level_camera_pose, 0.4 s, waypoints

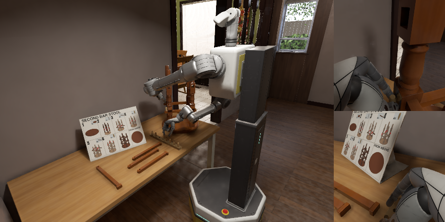R -32 736 1294, -29 82 -49, -87 -1 50, 14, tips 15 29 134, 16 71 135, 7 47 80, -11 43 71. L -44 597 1663, 58 81 7, 8 3 -100, 0, tips 17 -38 133, 17 -61 135, 7 -48 68, -11 -46 60. Base. Camera 1411, -2 39 92, 100 4 0
R492684573471582451413499550014t500500500i500500500m500500500r500500500 L489649666558581507508503400000t500500500i500500500m500500500r500500500 B500500500

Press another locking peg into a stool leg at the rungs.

R492684574471582451413499549014i500500501 L489650665557582506508502400001t500475490i505525488m500501500r500501500
